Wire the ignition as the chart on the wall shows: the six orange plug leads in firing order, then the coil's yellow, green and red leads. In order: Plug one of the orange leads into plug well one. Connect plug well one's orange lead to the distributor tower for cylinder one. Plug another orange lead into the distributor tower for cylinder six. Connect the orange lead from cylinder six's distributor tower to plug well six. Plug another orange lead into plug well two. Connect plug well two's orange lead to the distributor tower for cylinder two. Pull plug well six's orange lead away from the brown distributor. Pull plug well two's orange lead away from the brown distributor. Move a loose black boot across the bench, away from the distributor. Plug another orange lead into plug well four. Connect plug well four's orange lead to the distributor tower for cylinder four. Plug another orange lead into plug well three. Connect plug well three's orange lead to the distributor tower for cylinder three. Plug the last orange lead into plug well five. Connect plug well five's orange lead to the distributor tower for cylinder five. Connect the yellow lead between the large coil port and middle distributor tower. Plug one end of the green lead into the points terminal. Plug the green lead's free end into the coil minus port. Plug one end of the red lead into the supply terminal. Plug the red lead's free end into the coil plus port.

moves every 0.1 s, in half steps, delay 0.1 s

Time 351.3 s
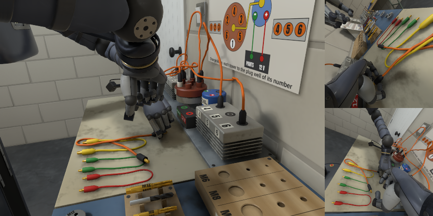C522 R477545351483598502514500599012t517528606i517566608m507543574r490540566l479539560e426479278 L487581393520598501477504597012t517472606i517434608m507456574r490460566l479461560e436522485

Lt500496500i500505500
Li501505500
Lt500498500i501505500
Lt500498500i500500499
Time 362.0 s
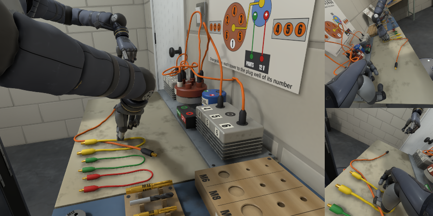C522 R459578387474596499482496598005t517532606i518561607m506543574r490540566l478539560e450501299 L449546485485598491447500585015t517474606i517431607m506457574r490460566l479461560e376487546

R499528506e508508512
R500520502
R500510500
hold
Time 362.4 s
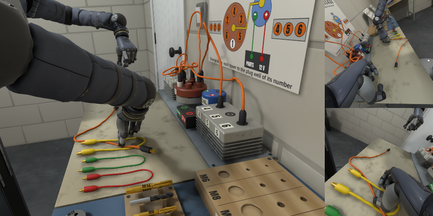C522 R459582388474597498482497598005t518532606i518561607m506543574r490540566l478539560e451502300 L449546485485598491447500585015t517474606i517431607m506457574r490460566l479461560e376487546

hold
Rt500500501
Rt500505500i500495500
hold
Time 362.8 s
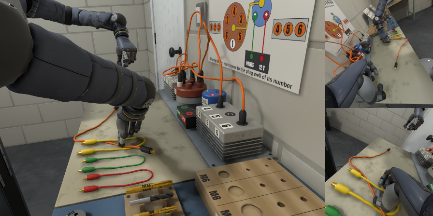C522 R459582388474597498482497598004t518532606i518560608m506543574r490540566l478539560e451502300 L449546485485598491447500585015t517474606i517431607m506457574r490460566l479461560e376487546

Rt500503500i501495500
Rt500499500i501495500
Ri500495500
Ri500495500
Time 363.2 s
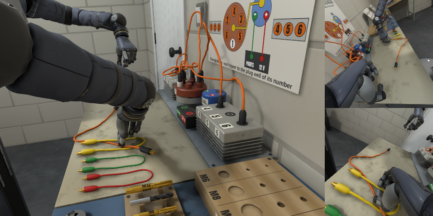C522 R459582388474597498482497598000t518533606i519554608m506543574r490540566l478539560e451502300 L449546485485598491447500585015t517474606i517431607m506457574r490460566l479461560e376487546

Ri500495499
Ri501495499
Rt500504499i501497498
Rt501514494i503489492m500500498r500500498l501500498
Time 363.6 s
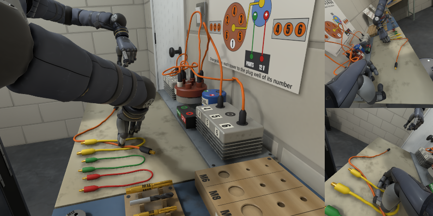C522 R459582388474597498482497598000t518533606i520550608m506543574r490540566l478539560e451502300 L449546485485598491447500585015t517474606i517431607m506457574r490460566l479461560e376487546

Rt502522488i504482485m500500497r500500497l501500497
Rt502524485i505480482m500500497r500500497
Ri505480482m500500497r500500497l501500497
R498500500500502500500m500500497r500500497
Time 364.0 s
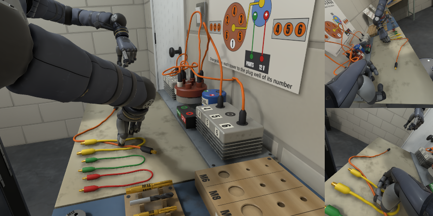C522 R459582388474597498482497598000t518536606i519550608m507543570r490540563l479539557e451502300 L449546485485598491447500585015t517474606i517431607m506457574r490460566l479461560e376487546

R500490500500506500500i505479482m500500497r500500497l500500498
R501478504502514500500t503523485m500500497r500500497l500500498
R506468511502524500500m500500497l500500498
R510470519500534500500t503524484m500500497r500501497l500501498
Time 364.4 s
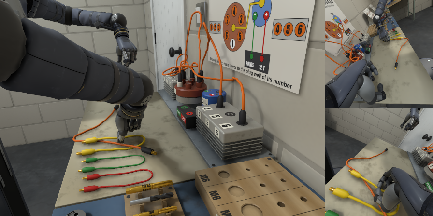C522 R460578389474597501492497600000t518536606i519550608m507543566r491540559l479539554e450500298 L450546485485598491447500585015t517474606i517431607m506457574r490460566l479461560e376487546

R515486528500544500500m500500497l500501498
R517506534500548500500m500501498
R519528537500550500500r499501499l500501499
R515536534500544500500i505478481m500501499
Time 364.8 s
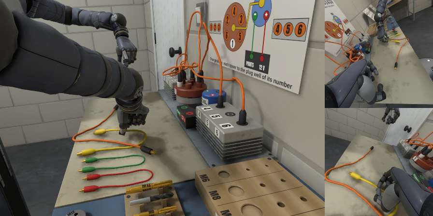C522 R463579396476597509527497596000t518537606i519550608m507544563r490541557l479541552e450501299 L450546485485598491447500585015t517474606i517431607m506457574r490460566l479461560e376487546

R508524518502524500500r499501499l500501499
Rr500502499
hold
R498502500
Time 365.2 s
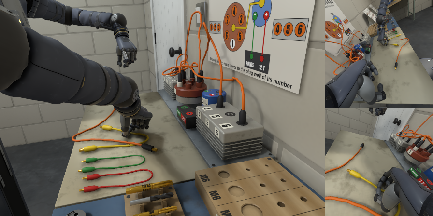C522 R465582399477596513537496593000t518537606i519550608m507545563r490543556l478542551e450503300 L450546485485598491447500585015t517474606i517431607m506457574r490460566l479461560e376487546

hold
hold
Rt503523484i505479481
Rt502514491i503489489m500499503r500498502l500500502
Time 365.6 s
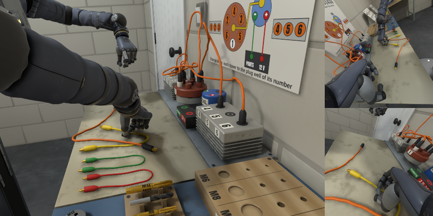C522 R465582399477596513537496593000t518537606i519551608m507545563r490543556l478542551e450503300 L450546485485598491447500585015t517474606i517431607m506457574r490460566l479461560e376487546

Rt500500498i500505497m500498507r500499503l501499503
Rt499492501i498515499m500499507r500499506l500499505
Rt499489503i498515500m500500505r500499505l500499504
hold
